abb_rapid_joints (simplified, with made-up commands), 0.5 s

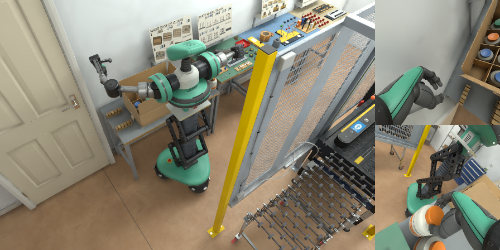R joints 57 89 -91 87 125 -82 -135, 237 -465 182, -4 5 -100, -49 87 6, 48, tips 15 16 124, 24 79 125, 6 78 125, -10 42 57, -22 41 51. L joints 89 58 -82 67 94 -74 -22, 560 390 382, -23 13 -96, -84 48 26, 17, tips 15 -31 124, 24 -62 125, 6 -63 125, -10 -40 66, -21 -39 59. Torso joints 382. Base. Camera -1116 808 1765, 51 -37 -78, -58 -81 1
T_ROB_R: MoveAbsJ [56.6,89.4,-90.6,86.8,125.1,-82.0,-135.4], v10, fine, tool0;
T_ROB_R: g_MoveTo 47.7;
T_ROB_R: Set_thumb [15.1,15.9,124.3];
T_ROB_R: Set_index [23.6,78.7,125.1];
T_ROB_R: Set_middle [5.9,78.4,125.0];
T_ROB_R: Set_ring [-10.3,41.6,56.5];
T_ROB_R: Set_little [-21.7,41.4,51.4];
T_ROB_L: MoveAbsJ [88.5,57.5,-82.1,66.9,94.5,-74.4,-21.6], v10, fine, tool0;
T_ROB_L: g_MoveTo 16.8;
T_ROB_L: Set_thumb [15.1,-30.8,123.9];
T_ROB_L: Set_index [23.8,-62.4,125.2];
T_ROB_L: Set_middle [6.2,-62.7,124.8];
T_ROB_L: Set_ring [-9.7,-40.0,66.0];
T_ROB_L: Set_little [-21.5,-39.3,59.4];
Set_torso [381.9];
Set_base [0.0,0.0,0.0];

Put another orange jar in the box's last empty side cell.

T_ROB_R: MoveAbsJ [62.8,98.5,-80.0,106.0,126.0,-89.8,-117.6], v300, fine, tool0;
T_ROB_R: g_MoveTo 32.8;
T_ROB_R: Set_thumb [16.4,39.7,119.3];
T_ROB_R: Set_index [22.4,66.6,123.3];
T_ROB_R: Set_middle [5.9,66.1,122.0];
T_ROB_R: Set_ring [-10.2,43.5,55.6];
T_ROB_R: Set_little [-21.3,41.4,51.2];
T_ROB_L: MoveAbsJ [88.5,57.4,-82.1,66.7,94.5,-74.4,-21.7], v10, fine, tool0;
T_ROB_L: g_MoveTo 17.2;
T_ROB_L: Set_thumb [15.2,-30.7,124.4];
T_ROB_L: Set_index [23.8,-62.3,125.4];
T_ROB_L: Set_middle [6.8,-62.6,124.8];
T_ROB_L: Set_ring [-9.8,-40.2,65.8];
T_ROB_L: Set_little [-20.9,-39.5,58.6];
